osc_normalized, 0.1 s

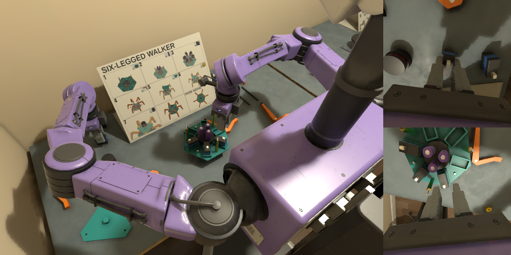R 327 -1 153, 0 0 -100, 43 -90 0, 24. L 610 351 40, -1 0 -100, 94 -34 -1, 19. Base. Camera -47 360 745, 54 -35 -77, -56 -83 -2

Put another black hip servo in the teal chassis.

[0.074, -0.124, -0.002, -0.001, 0.001, -0.227, 0.49, -0.030, -0.017, 0.160, -0.001, -0.001, -0.014, 0.81, 0.000, 0.000, 0.000]
